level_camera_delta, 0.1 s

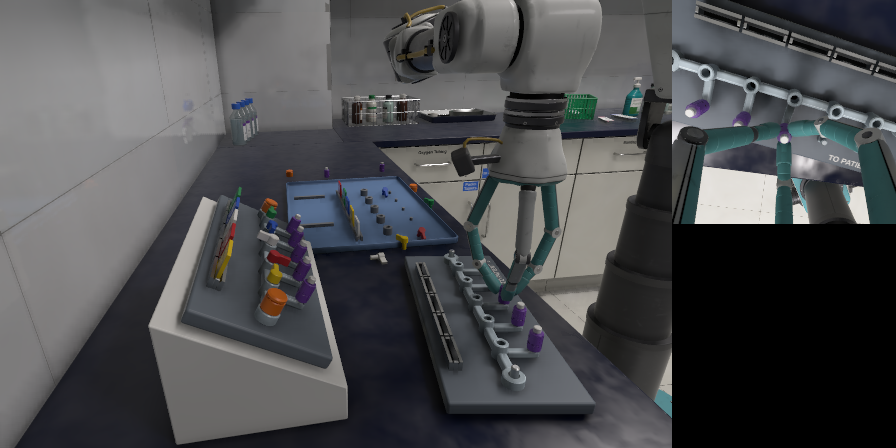R 209 277 448, 0 100 0, 25 0 97, 8, tips 0 -10 198, 10 5 198, -9 5 198. Base. Camera 326, -1 38 92, 100 2 0

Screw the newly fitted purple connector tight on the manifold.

R500500500500577500497t500514495i479491491m520489491 B500500500
